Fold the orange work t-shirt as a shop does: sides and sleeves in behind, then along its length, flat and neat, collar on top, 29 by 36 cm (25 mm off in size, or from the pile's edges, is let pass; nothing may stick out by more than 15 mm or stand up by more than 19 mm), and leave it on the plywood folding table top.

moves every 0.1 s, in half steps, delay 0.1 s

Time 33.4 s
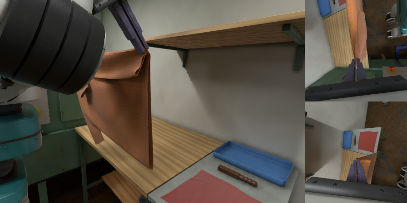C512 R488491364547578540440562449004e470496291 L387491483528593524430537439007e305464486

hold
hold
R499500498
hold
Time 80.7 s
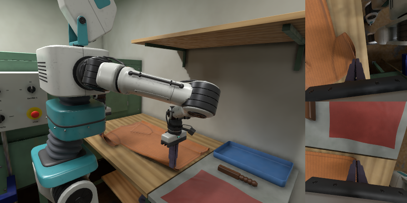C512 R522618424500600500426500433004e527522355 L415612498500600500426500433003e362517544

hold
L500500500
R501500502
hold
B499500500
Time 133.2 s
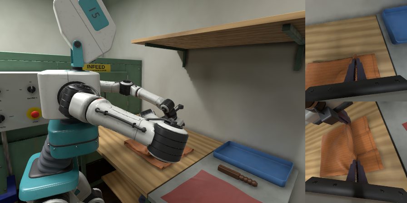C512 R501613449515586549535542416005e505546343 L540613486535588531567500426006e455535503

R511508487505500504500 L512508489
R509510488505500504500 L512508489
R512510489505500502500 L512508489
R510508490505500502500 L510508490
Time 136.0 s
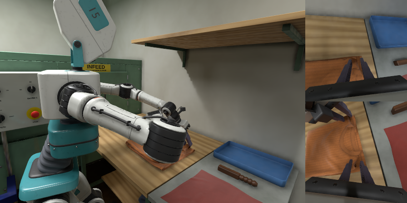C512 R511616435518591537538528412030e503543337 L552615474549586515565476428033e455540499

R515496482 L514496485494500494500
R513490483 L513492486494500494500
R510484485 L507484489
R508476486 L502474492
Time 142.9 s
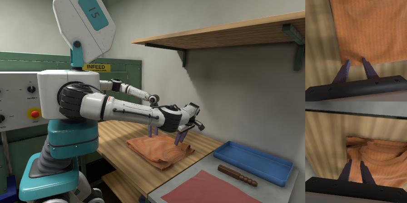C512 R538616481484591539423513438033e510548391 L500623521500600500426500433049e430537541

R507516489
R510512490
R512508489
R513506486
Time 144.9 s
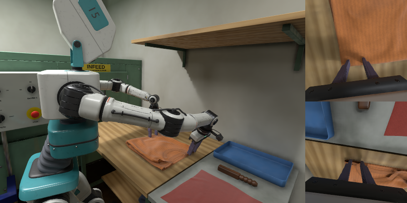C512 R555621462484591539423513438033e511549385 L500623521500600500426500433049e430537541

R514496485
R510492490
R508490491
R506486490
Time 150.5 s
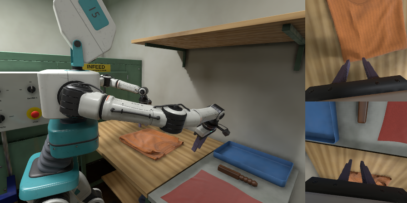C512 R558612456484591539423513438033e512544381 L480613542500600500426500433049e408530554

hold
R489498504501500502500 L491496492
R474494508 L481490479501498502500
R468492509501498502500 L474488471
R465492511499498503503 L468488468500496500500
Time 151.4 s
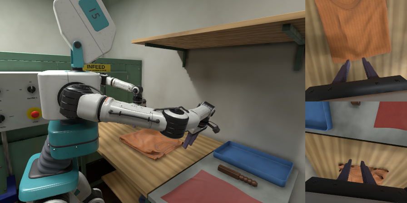C512 R545609460481590539423511437036e513546375 L469609530500600501429501430049e401527556

R444490518500496504500 L454500448498494501500
R442492519500498504504e499492487 L453502446498492501500
R440492520501498506500e500494491 L456504447499492503500
R437494519501496506500 L461506451501494502500
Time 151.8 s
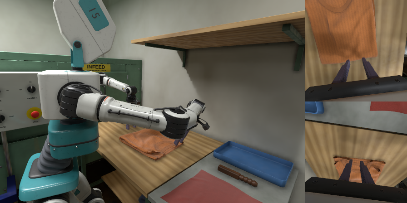C512 R533607464477589539424509435030e513545372 L459609518500600500433500426049e397527557

R436496520501496506500 L470508459500496500500
R434496521500496504497 L476512470
R432498522500496504500 L483520478
R433500524501496506500 L488528484
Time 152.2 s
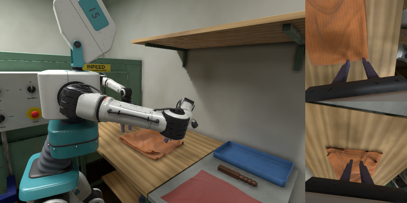C512 R518606468473588538426506433027e513545371 L453612510500600501435501424049e397528557

R432502522501496506500 L495530491
R432502522501496506496 L499530498
R432502522501496506500 L501526502
R434502521499494507500 L500522500
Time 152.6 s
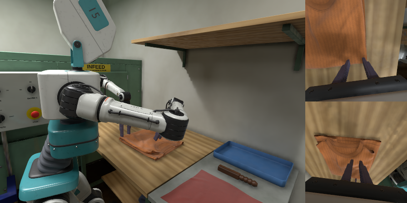C512 R505606473469587538427504432023e512547373 L452617508500600500435500424049e399531557

R438504521501494506500 L500520500
R441504522501496506500 L500516500
R445504520 L500512500
R448504518501498502503 L500510500
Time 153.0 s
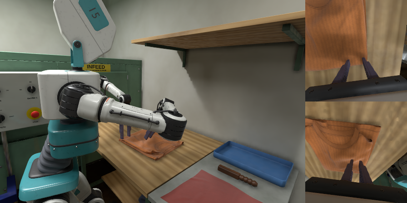C512 R489607478463585537430501429023e512549377 L452622508500600500434500424049e399533557

R453504518501498502500 L500508500
R460506515 L500506500
R465514515500500500494 L498506504
R470520512500500500500 L494504506e494496501
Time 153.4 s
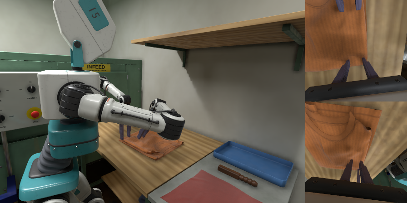C512 R480608481462585537430500428026e511550381 L452623508500600500434500424049e399534557

R475520512 L491504508e492494502
R480520509500500500505 L491504508
R489512504 L494504506
hold
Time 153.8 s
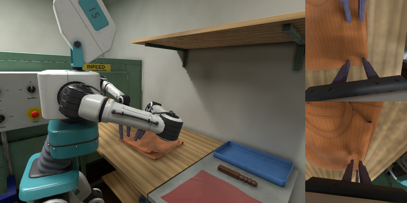C512 R474613484462585537430500428020e510553384 L451623509500600500434500424049e398533557

R501500502 L497504502
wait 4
R500500500
hold
R500498500
hold
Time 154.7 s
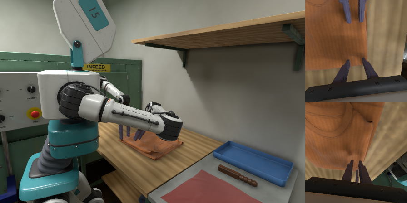C512 R474613484462585537430500428021e510553385 L451623509500600500434500424049e398533557

hold
hold
R504514495
R507528492
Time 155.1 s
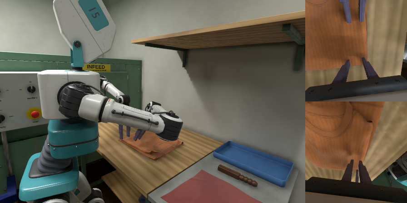C512 R474613484462585537431500428021e510553385 L451623509500600500434500424049e398533557

R508530491
R510526490
R513522486
R515516482
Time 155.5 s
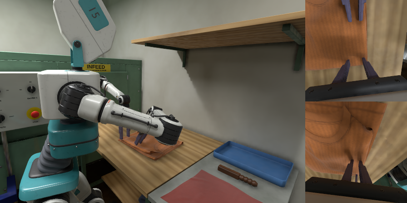C512 R475618482462585537431500428021e509555382 L451623509500600500434500424049e397533557

R519508478
R526504474
R531502469
R533502465
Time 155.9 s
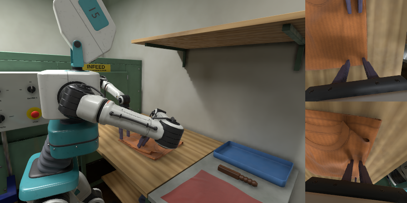C512 R481620476462585537430500428021e510556377 L451623509500600500434500424049e397533557

R533500465
R535500464
R537502463
R538502465
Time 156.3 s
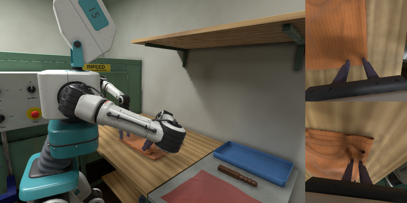C512 R489621468462585537430500428021e510555369 L451623509500600500434500424049e397533557

R536500466
R532500468
R529500470
R527500471
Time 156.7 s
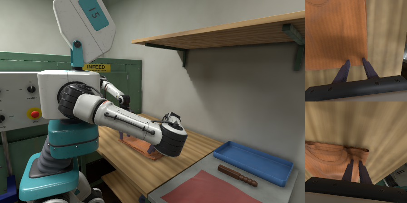C512 R497621461462585537430500428021e509554363 L451623509500600500434500424049e397533557

R523500476
R520496479
R520486479
R522478478
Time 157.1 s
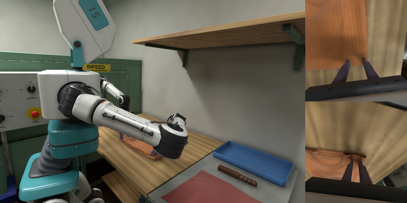C512 R502620455462585537431500428021e509553358 L451623509500600500434500424049e397533557

R525470475
R528464473e502472478
R530464472e501474481
R526470474
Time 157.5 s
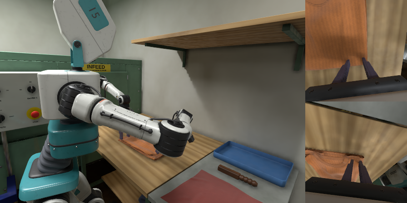C512 R508613449462585537430501428021e509549354 L451623509500600500434500424049e397533557

R514482485
hold
R500500500
hold
R499500503
R503498517501504502500 L497496502
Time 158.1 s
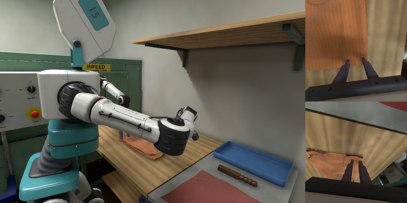C512 R510609446462585537430500428021e508547352 L451623509500600500435500424049e397533557

R505496534501510502500 L497488502
R504494544501512502500 L498478501
R503492546501512502500 L501466502
R504492548503512501500 L509458508
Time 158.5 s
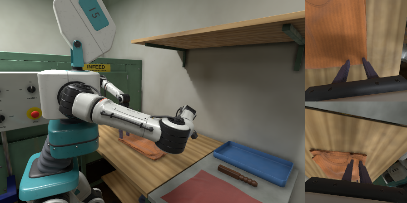C512 R511609453463584540426500432021e510547356 L450620509500600500435500424049e397532558

R505494550503512501500 L516454516
R504494553503514501500 L523466524
R503494554503514501500 L529480532
R501496555503514501500 L537488541500504500500
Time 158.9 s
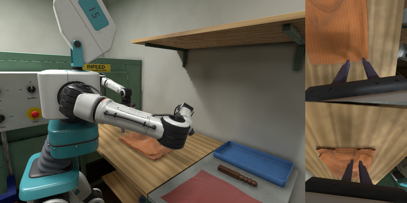C512 R512607464466583544420500440021e511548363 L454611513500600500435500424049e396528558

R502496556503514501500 L546492550500506500500
R500496557503512501500 L551494554500506500500
R498498558503512501500 L552498556500506500500e524496493
R498500561503514501500 L552500556500506500500e524496493
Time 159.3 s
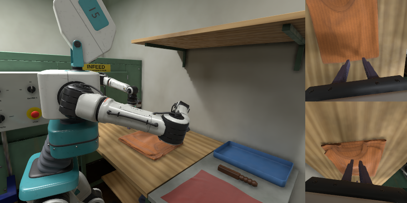C512 R512606477470582549415500448021e512548371 L463609524500600500432500427049e398528557

R498500561503516501500 L554502555502504499500e526500492
R495502560503516501500 L552506551502504499500e529500490
R495502560503516501500 L551508549e531506489
R493502561503516501500 L543510544502502499500e531510489
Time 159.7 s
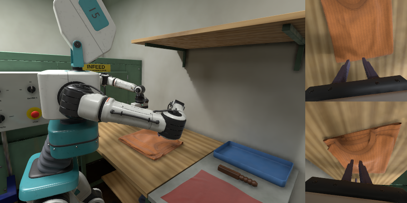C512 R511606490475581553409500458021e512549381 L475610536499600500429499430049e404527555

R492502559504514500500 L537516537e526512490
R491504558504514500500 L527528528e523516492
R491504558503512501500 L518540520e518518492
R493502557502510499500 L511536512
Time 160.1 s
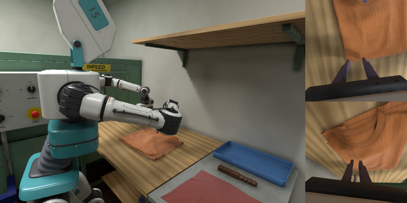C512 R509607504481580557405500469021e510550391 L483614544499600500428499430049e411530553

R492504555502508499500 L504530502
R492504551502506499500 L500524500
R494506547502506499500 L500518500
R495508544 L500514500
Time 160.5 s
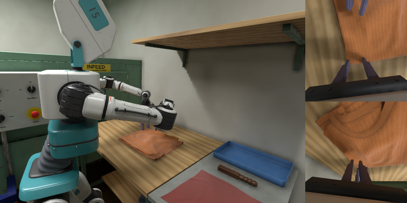C512 R507608516484579559403500474021e507550402 L484621546499600500428500430049e413533552

R496512541 L500510500
R497518539 L500508500
R497524531
R500528516
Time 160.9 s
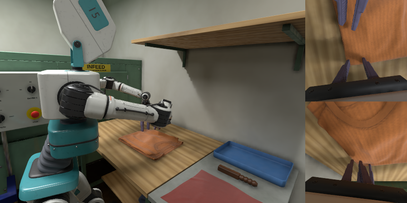C512 R506610524485579560403500476021e502551411 L484623546500600500428500430049e413534552

R505530502
R511528491
R514524488
R516520484
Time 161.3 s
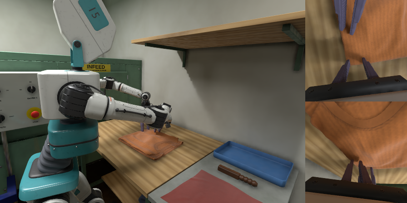C512 R507617526485579560403500476021e500554414 L485623545500600500428500430049e413534552

R519514480
R523508476
R529504470
R538504465
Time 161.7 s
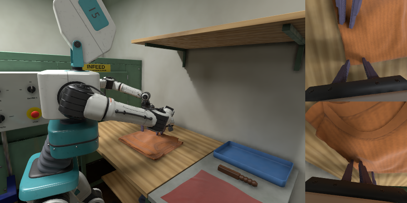C512 R510620523485579560403500476021e501556410 L485623545500600500428500430049e413534552

R540502461
R544502459
R545500458
R546502460
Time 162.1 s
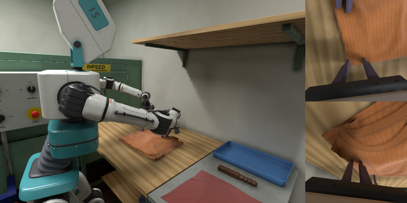C512 R520620514485579560403500476021e504556404 L485623545500600500428500430049e413534552

R545502461
R546502463
R546502463
R546502463 L498506501
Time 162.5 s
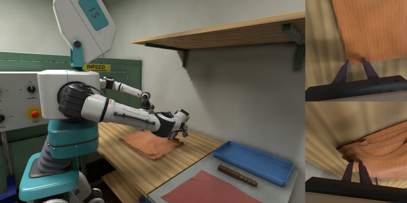C512 R530620505485578560403500476021e506556399 L485623545500600500428500430049e413534552

R540500466
R534500471500500500497 L498504501
R527500475500500500490
R522498478500500500490
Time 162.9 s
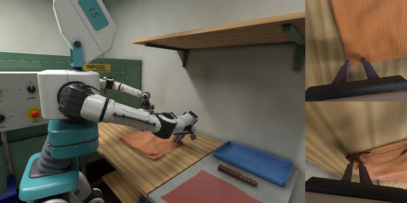C512 R539620498485578560403500476021e507556396 L485623545500600500428500430049e413534552

R522494478500500500490
R519486478
R518478476500500500510
R513468470
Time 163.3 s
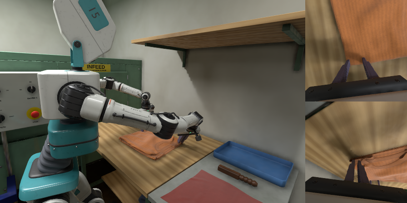C512 R543619493485578560403500476011e508555394 L485623545500600500428500430049e413534552

R508464461
R501464453
R497466454
R497480470498500501500
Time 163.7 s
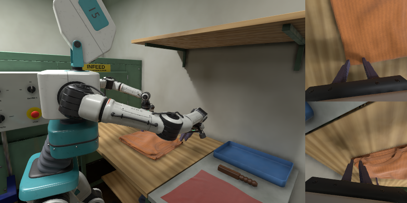C512 R546612485485578560403500476021e510552383 L485623545500600500428500430049e413534552

hold
R498502501
hold
R499502503500500500493
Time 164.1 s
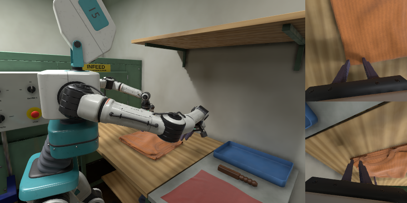C512 R545608480485579560403500476021e511551379 L485623546500600500428500430049e413534552

R493504525
R485508547500500500488
R482514561
R484520564500500500492
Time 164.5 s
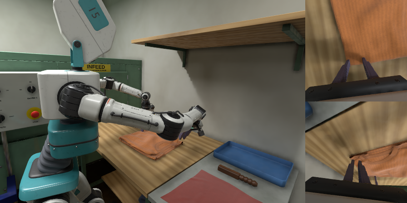C512 R543610487485579560403500476007e511551383 L485623546500600500428500430049e413534552

R484524562
R484528553
R488530539
R492528527
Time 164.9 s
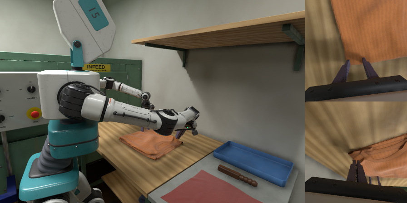C512 R539615500485579560403500476004e507553397 L485623545500600500428500430049e413534552

R495524516
R498520508
R499514503
R500510500
